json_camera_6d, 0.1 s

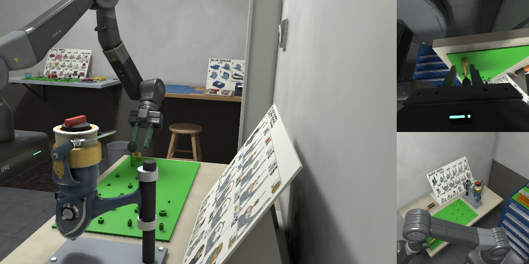R -197 41 1123, -14 88 -45, 99 8 -15, 32. Base. Camera 373, 5 -97 -25
{"arm": {"position": [-0.197, 0.041, 1.123], "rotation": [0.096, 0.468, 0.879, 0.986, 0.077, -0.149], "gripper": 0.032}, "base": [0.000, 0.000, 0.000]}

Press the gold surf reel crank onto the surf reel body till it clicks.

{"arm": {"position": [-0.196, 0.041, 1.121], "rotation": [0.096, 0.468, 0.879, 0.986, 0.077, -0.149], "gripper": 0.032}, "base": [0.000, 0.000, 0.000]}
